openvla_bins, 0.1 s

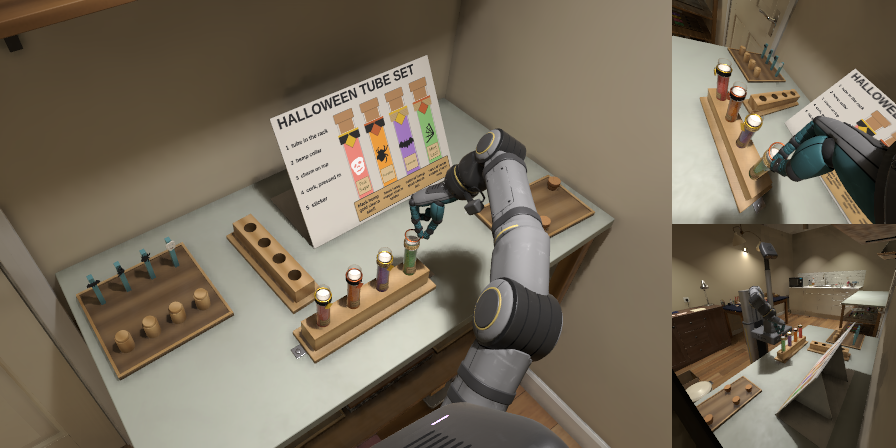R 163 17 1045, -2 82 57, -88 -28 38, 0, tips 13 34 104, 14 44 105, 5 38 54. Base. Camera 960, 0 -67 -74

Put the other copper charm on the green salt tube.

128 128 128 126 132 125 0 128 128 128 128 128 128 128 128 128 128 128 128
